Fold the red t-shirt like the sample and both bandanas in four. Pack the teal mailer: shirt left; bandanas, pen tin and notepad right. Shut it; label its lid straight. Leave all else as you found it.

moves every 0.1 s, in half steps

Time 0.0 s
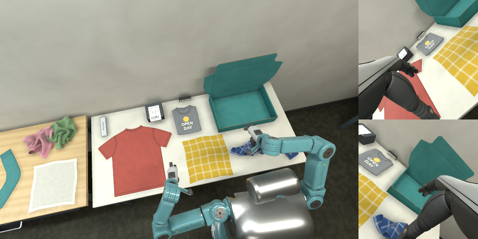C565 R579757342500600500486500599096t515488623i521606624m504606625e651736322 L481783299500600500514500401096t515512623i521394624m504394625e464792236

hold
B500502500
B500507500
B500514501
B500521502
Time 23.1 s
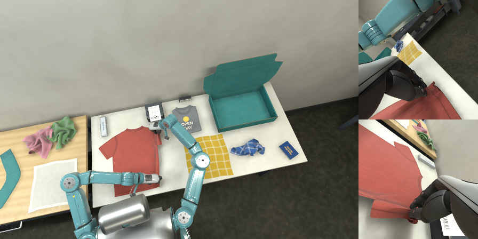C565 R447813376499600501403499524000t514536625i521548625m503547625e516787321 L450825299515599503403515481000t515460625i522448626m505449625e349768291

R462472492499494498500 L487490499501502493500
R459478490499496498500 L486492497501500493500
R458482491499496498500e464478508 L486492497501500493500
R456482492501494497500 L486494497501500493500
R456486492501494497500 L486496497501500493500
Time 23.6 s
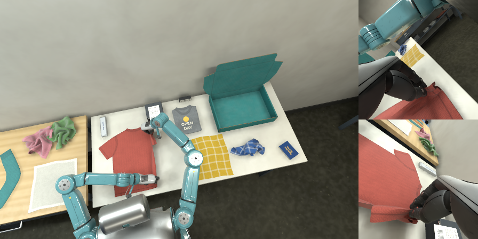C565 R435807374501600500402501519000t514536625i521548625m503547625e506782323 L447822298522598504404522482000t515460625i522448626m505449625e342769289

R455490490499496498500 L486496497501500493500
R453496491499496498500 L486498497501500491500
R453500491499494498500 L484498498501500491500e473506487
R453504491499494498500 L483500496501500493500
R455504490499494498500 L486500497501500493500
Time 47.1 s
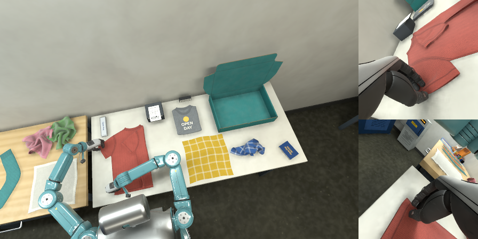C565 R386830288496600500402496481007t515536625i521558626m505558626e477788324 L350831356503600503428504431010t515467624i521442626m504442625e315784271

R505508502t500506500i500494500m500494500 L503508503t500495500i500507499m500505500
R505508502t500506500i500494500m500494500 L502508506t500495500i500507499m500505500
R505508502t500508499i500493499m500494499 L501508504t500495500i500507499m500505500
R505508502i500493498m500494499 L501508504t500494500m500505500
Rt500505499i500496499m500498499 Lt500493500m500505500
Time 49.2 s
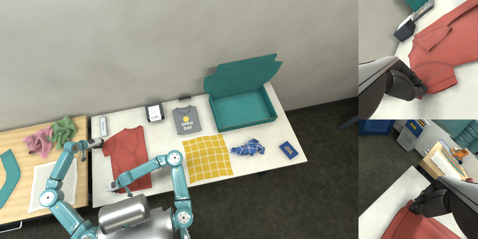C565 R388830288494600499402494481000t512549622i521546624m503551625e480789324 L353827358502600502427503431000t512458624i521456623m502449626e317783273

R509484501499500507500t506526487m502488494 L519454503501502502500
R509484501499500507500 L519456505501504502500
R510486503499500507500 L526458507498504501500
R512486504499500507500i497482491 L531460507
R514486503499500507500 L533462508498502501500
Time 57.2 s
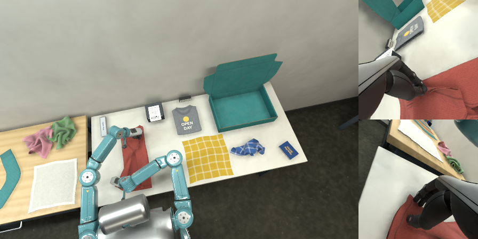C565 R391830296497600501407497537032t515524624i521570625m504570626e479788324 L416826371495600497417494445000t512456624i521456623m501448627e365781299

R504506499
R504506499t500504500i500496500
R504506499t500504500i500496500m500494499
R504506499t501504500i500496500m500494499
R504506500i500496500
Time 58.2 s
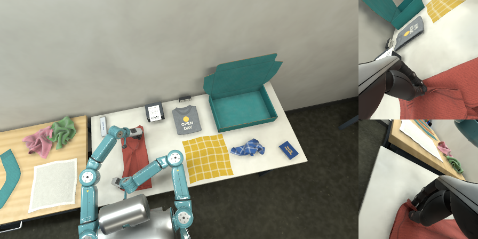C565 R393831295497600501407497537007t515533624i521557625m504555625e480788324 L416825371495600497417494445000t512456624i521456623m501448627e365781299

Rt501504500i500495500m500495500
R504506499t500504500i500495500m500495500
R502506499i500494500m500495500
Rt500504500i500494499m500494499
Rt500503500i500494498m500495499
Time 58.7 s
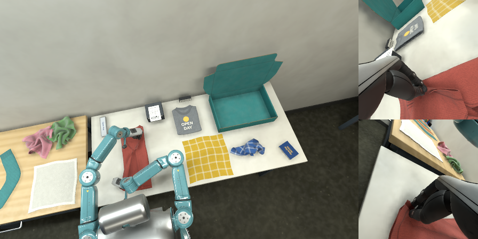C565 R394830295497600501407496537001t515535625i522552626m504550626e481788324 L416825371495600497417494445000t512456624i521457623m501448627e365781299

Rt501507498i499494498m500496498
Rt501514496i498490496m501494497
Rt502518494i498487495m501493496
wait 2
Rt502518494m501492496
Rt502519494i497488495
R502506499500498500500
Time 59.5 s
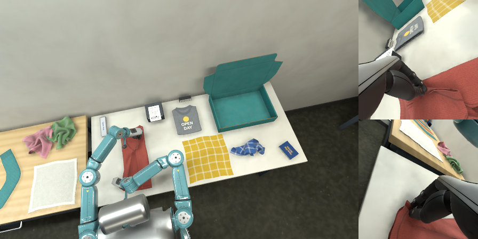C565 R394830295497600501407496537000t515536625i522550626m505550626e481788324 L416825371495600497417494445000t512456624i521457623m501448627e365781299

R500500496501494502500
R501492491502490506500
R502482488502484510500
R505472485503478512500
R513470484503474514500
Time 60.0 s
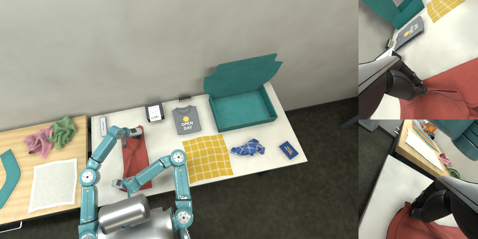C565 R394826292489599502403489523000t515536625i520550626m505551627e484788325 L416825371495600497417494445000t512456624i521457623m501448627e365781299

R520472485502472514500
R526478490502472514500
R529486492502472516500
R530494494501472519500
R533498497499474520500
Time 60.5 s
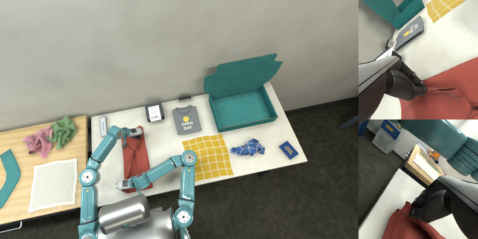C565 R401822290473596500404473498000t515536625i520550626m505551627e499793325 L416825371495600497417494445000t512456624i521457623m501448627e365781299

R535500501497476519500
R535504505497480519500
R535514507497484519500e573530479
R533520508498488516500
R531524507497492514500
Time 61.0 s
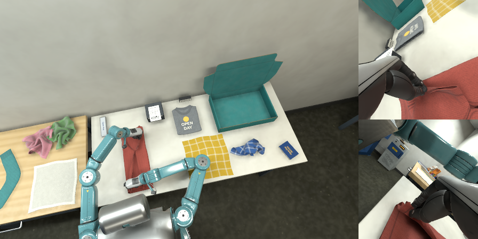C565 R410824291458591492411458484000t515536625i520550626m505550626e518801321 L416826371495600497417494445000t512456624i521457623m501448627e365781299

R526524505497496510500
R517520504499498507500
R510516503
hold
hold
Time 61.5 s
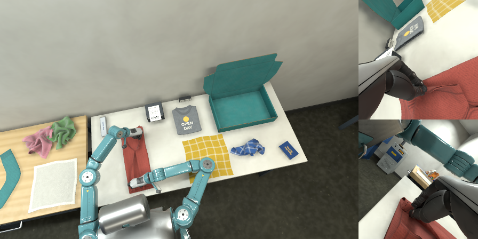C565 R413828292454589491413454483000t515536625i520550626m505550626e526806317 L416825371495600497417494445000t512456624i521457623m501448627e365781299

hold
hold
R497502499 L496504500
R496502500 L493506499
R494502500 L490508497e488496498
R494502500 L492508497
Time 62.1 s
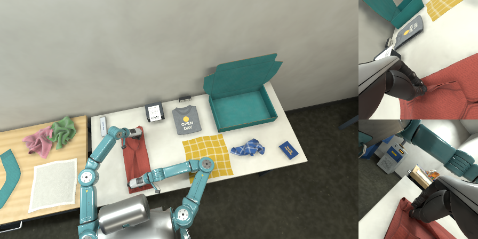C565 R412828292455589491413454483000t515536625i520550626m505550626e524806317 L415827371495600497417494445000t512456624i521457623m501448627e363781298

R496502500 L495506498
hold
hold
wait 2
R503498501t502516494i500490496m499494496 L502500499t506475488i498513493m503512494
R509496501t501504497i501504500m499504498 L506498500502496499500t505493496i500496501m503500497
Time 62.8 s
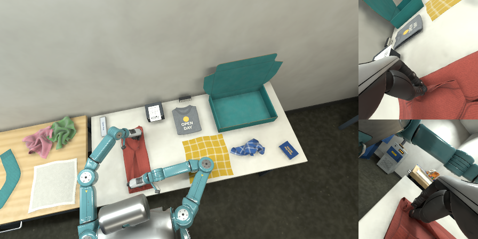C565 R412828292455589491413454483000t515536625i521551626m504550626e524807317 L415827371495600497417495445000t512456624i521456623m501448627e362781298

R514496503t500492499i501514500m499516499 L512498497501494497500t503515501i501480503m502487499
R519494503499500498500t500487500i499515500m501515500 L514498497501494497500t504517501i501475503m501486499
R521492504t500485501i499518499m501517500 L516498498503492497500t504524501i501482501m502485498
R521492504501500497500t500491500i500510499m500509500 L518498497503490497500t501514501i499488500m501491500
R522494506502500495500t500497500i500505500m500505500 L524498495501490497500t500506500i499495499
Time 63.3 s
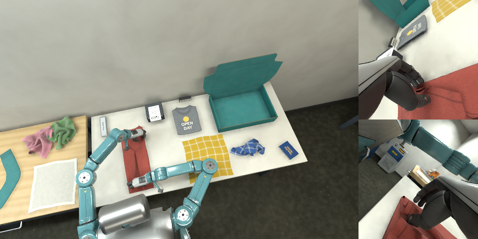C565 R417827293456589491412455483032t515523624i521570625m504570625e529804315 L419827370498600499421498439032t516478624i521432626m504430625e361779298

R523494508501500493500 L526498494501492497500
R523494508501500493500 L526498494502492499500
R521494509501500493500 L524498495502490499500
R518494508500500494500 L517498495502490499500
R516492508501502491500 L508496499501490497500
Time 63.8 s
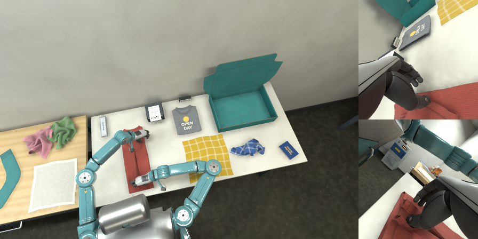C565 R423825295462592492409461483032t515523624i521570626m504571625e533801313 L425826369499600500427499432033t515477624i521429625m504429625e362777297

R513490510501506491500 L502494499499492498500
R511488511501508491500 L500490500500494500500
R511488511502508488500 L500488500500494500500
R509486511502508488500 L500486500500494500500e505480496
R508484514500508489500 L500484500500494500500e504480494
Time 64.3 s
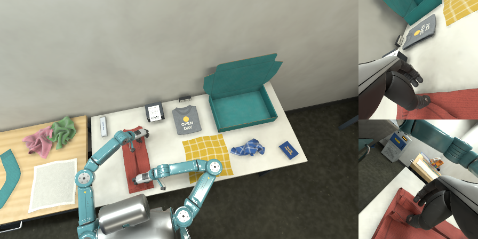C565 R426822298470595496405470489032t515523624i521570626m504571625e534796313 L425823369500600500431500428033t515477624i521429625m504429625e362773297

R506484515500508489500 L500482500500494500500
R504482516502508488500 L497480499500494500500
R505480517502508488500 L498478501500492500500
R503480518503508490500 L500476500500492500500
R500480517501506491500e487472505 L500478500500494500500
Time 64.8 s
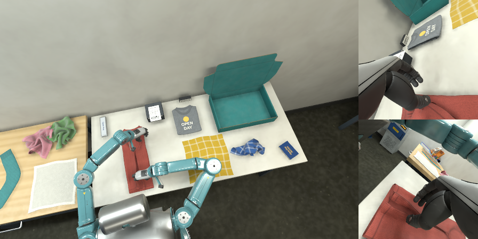C565 R428817303479598499402479496032t515523624i521570626m504571625e532790314 L425817369500600500436500423033t515477624i521429625m504429625e363770295

R499484513501506491500 L498482501500496500500
R499488509 L497486499
R500494504501502497500 L499492498500498500500
hold
hold
R500500500
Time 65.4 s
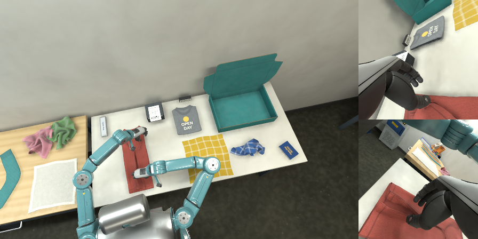C565 R428815305483599500401483498032t515523624i521570626m504571625e530786315 L424815369500600500438500422033t515477624i521429625m504429625e363768295

R501500504 L498500501
R507496519499504498500 L490498502
R513492538499508496500 L478498505500498500500
R517488562500512494500 L464496508500496500500
R520486581498514490500 L454496510500494500500
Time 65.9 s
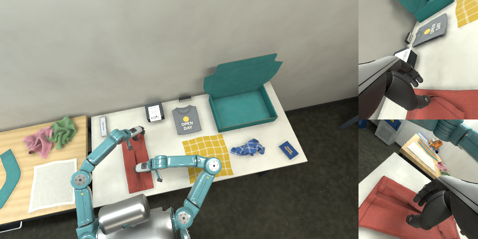C565 R431813315487599500401487505032t515523624i521570626m504571625e531786314 L419814370500600500439500421033t515477624i521429625m504429625e360768294

R520488591500516489500 L448496510500494500500
R517492595500518489500e489488504 L448498510500494500500e475496493
R510494595499518487500e480486510 L449498512500492500500
R505496593499518487500e471486514 L451498513500492500500
R499500593500518489500e464490517 L451500513498494501500
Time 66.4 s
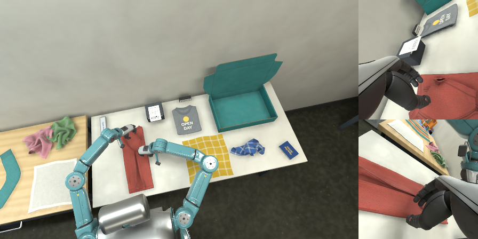C565 R434811340497600499402497520032t515523624i521570626m504571625e527783316 L405814373500600500444500417033t515477624i521429625m504429625e354768293

R494500593501518491500e459488516 L454500514500494500500
R487504591500518496500 L456504514
R483508591502516499500 L457508515502496499500
R480514590503516501500 L459512516
R476518590503516503500 L461514516502498499500
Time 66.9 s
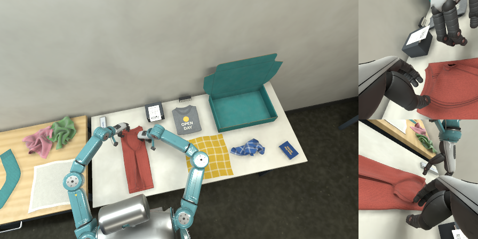C565 R431813364499600499406500535032t515523624i521570626m504571625e515783321 L394815377501600500447501415033t515477624i521429625m504429625e349771292

R471526589503518503500 L461518516502498499500
R466530587503518501500 L462522518502496499500
R463532584503516501500e424506514 L466524518502496499500
R461532578503514503500e419506509 L470524516
R465526564503512503500 L476520514502498499500
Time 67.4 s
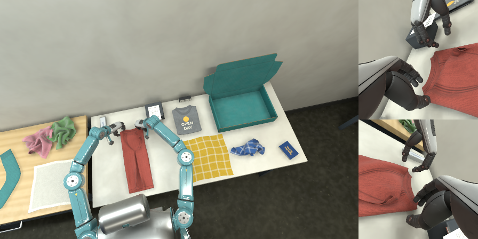C565 R422821386498600500412498548032t515523624i521570626m504571625e495786325 L384821381502600502449502414033t515477624i521429625m504429625e347776293

R472520544503508501500 L482514509
R484512524504504500500 L491508504
hold
hold
L500500500
